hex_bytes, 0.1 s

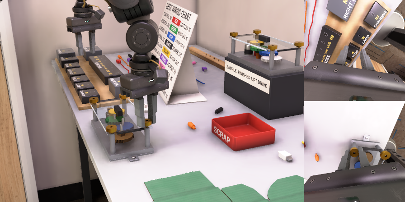R -26 384 905, 0 100 0, -78 0 -63, 24. L -240 318 1390, 0 100 0, -81 0 -59, 35. Base. Camera 1272, -1 35 94, 100 3 0

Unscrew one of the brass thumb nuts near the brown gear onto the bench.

7FD8037FE8008006FCD08800800800800800800AE8800800800
